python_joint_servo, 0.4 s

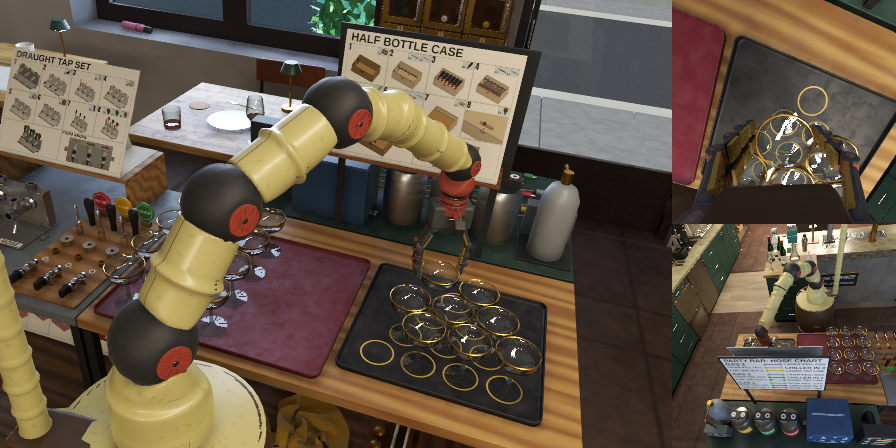R joints 36 33 22 67 0 57 -53, 605 -414 138, 0 0 -100, 29 -96 0, 89. Torso joints 259. Camera -522 -349 944, 83 14 -54, 21 -98 7
arm.servo_j([0.628, 0.584, 0.390, 1.165, 0.004, 0.997, -0.923])
arm.gripper.move(0.089)
torso.move(0.259)

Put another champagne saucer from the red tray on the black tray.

arm.servo_j([0.627, 0.578, 0.392, 1.171, 0.004, 0.996, -0.922])
arm.gripper.move(0.084)
